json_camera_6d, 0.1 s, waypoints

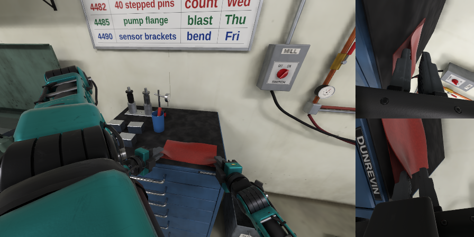R 169 180 555, -14 -20 97, 6 -98 -19, 16. L -82 151 597, 52 -13 84, 6 -98 -19, 16. Camera 467, 0 -86 -51
{"right": {"position": [0.169, 0.180, 0.555], "rotation": [-0.988, -0.028, -0.152, 0.057, -0.980, -0.191], "gripper": 0.016}, "left": {"position": [-0.082, 0.151, 0.597], "rotation": [-0.849, -0.155, 0.504, 0.064, -0.979, -0.194], "gripper": 0.016}}

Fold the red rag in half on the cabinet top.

{"right": {"position": [0.191, 0.189, 0.540], "rotation": [-0.988, -0.028, -0.153, 0.058, -0.980, -0.192], "gripper": 0.016}, "left": {"position": [-0.098, 0.147, 0.595], "rotation": [-0.849, -0.156, 0.504, 0.064, -0.979, -0.195], "gripper": 0.016}}
